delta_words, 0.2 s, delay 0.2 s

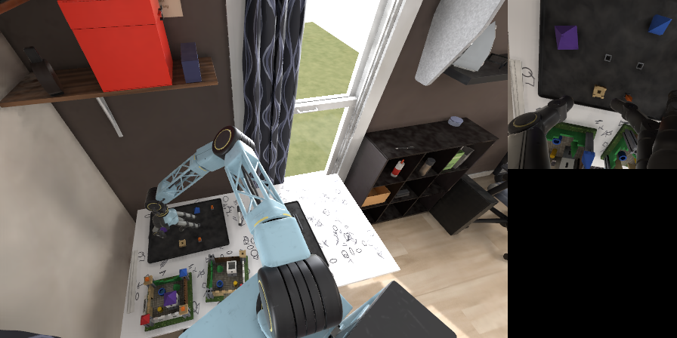R -426 1095 602, 1 100 -1, 91 0 42, 65, tips 0 -46 175, 30 125 157, 0 43 178, -30 124 157. Base. Camera 1230, 0 72 69, 100 0 0

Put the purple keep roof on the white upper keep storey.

R left 71 down 5 away 47 tipaway 1 ccw 3 open 1t500500500i500500501m500500500r500499500 B500500500
